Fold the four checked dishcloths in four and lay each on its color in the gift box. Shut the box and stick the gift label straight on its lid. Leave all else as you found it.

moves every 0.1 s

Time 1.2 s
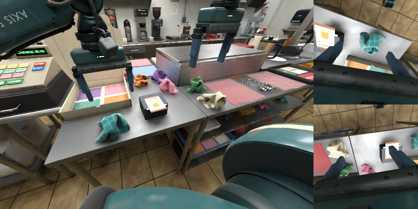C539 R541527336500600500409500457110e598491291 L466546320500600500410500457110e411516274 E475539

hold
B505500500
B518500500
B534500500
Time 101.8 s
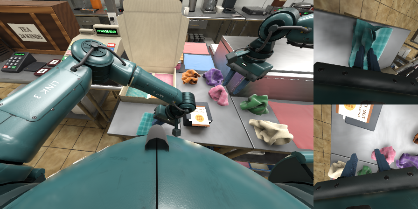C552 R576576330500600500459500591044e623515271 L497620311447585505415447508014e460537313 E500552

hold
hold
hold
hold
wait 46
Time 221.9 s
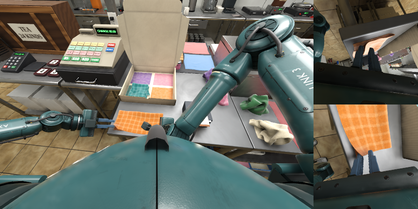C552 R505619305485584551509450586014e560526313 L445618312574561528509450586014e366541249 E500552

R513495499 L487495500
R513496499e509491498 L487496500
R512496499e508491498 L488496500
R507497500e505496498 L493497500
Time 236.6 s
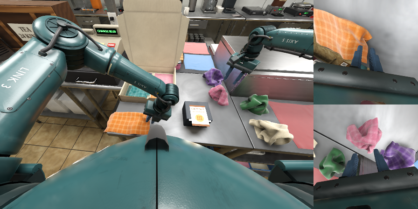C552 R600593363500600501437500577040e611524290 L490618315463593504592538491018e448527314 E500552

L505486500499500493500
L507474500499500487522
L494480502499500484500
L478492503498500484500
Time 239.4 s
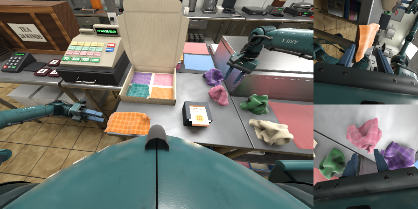C552 R600593363500600501437500577040e611524290 L429621322597524490524403499052e375555271 E500552

L498517500499500486500
L498516500499500487500
L499510500499500492500
L500504500
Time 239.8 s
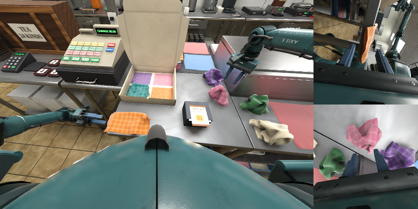C552 R600593363500600501437500577040e611524290 L428626322599509490509400500052e382566276 E500552

hold
L500500499500500500500
L501500499500500499503
L507500498500500497500
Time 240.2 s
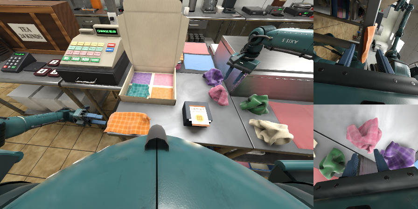C552 R600593363500600501437500577040e611525290 L429627321599508490508400500055e382567276 E500552

L513500496499500494497
L517500495499500492500
L517500495499500491500
L517500495499500491500
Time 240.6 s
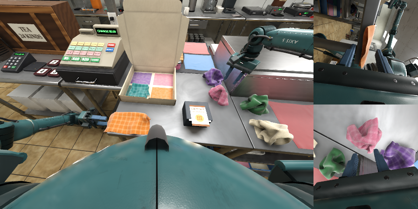C552 R600593363500600501437500577040e611525290 L436627319599496490496400502050e384571276 E500552

L515501495499500492500
L509500497
hold
hold
hold
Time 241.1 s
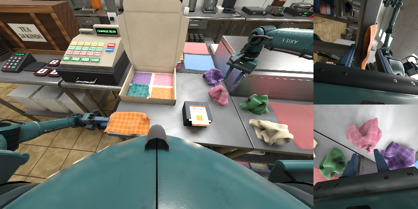C552 R600593363500600501437500577040e611525290 L439627318599490490490401502050e386573276 E500552

L500499499500500500486
L501498499
L500497500
L500493500500500498484
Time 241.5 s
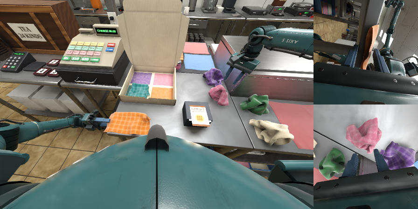C552 R600593363500600500437500577040e611524290 L439627317599491490492400502038e386573276 E500552

L500492500
L500488500500501498500
L500487500
L499486500500501498478
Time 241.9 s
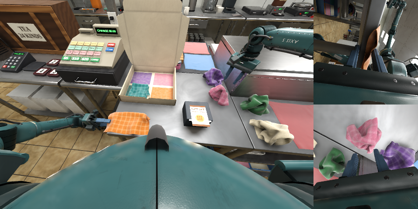C552 R600593363500600500437500577040e611524290 L439628317599494491494400502032e385572275 E500552

L500485500
L500485500500501497500
L500484499
L500483499500501496500
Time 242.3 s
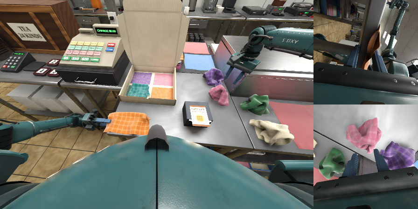C552 R600593363500600500437500577040e611524289 L440628317600497491497400502032e384571275 E500552

L499483499500501496500
hold
L499482499500501495500
hold
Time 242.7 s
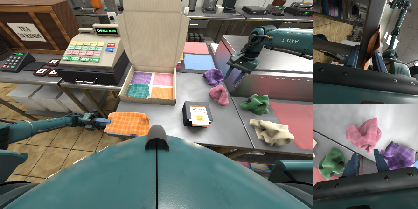C552 R600594363500600500437500577040e611524289 L440628317600500491500400501032e383570274 E500552

hold
L498482499499501494500
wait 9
L498484499499501494514
L498486499499501495512
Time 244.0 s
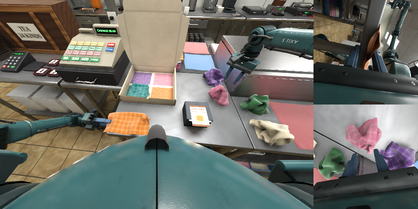C552 R600594363500600500437500577040e611524289 L440627317600499491499400501039e383570274 E500552

L499492499
L499499499
L499501499500501498500
L499503499
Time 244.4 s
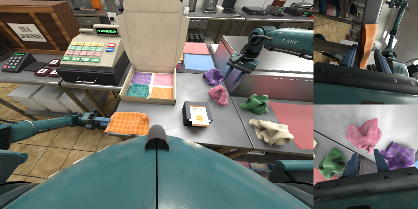C552 R600594363500600501437500577040e611525290 L439627318599497490497400501044e384571275 E500552

L498503500499500499500
L498501500499500498500
L498499500500500497500
L498498500500500497500
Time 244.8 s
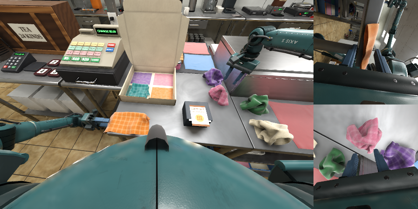C552 R600594363500600501437500577040e611525290 L438628318599494490494400501044e385572276 E500552

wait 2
L500500500
hold
L500500500500500500488
L500498500
